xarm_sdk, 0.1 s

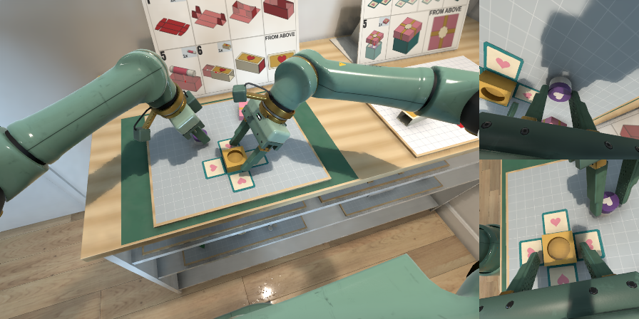R 459 -123 38, -2 55 -84, 100 4 0, 67. L 551 -48 34, 10 -36 -93, 96 28 0, 35. Base. Camera 155 -22 464, 55 -18 -82, -31 -95 0
right.set_servo_cartesian([458.9, -123.3, 38.4, 180.0, -33.1, 92.5])
right.set_gripper_position(515)
left.set_servo_cartesian([551.3, -47.9, 34.5, 180.0, 22.0, 106.0])
left.set_gripper_position(271)
base.move(0.0, 0.0, 0.0)

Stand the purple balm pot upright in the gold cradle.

right.set_servo_cartesian([461.0, -143.0, 49.1, 180.9, -43.1, 105.2])
left.set_servo_cartesian([548.9, -49.4, 36.7, 180.0, 22.0, 105.8])
left.set_gripper_position(225)
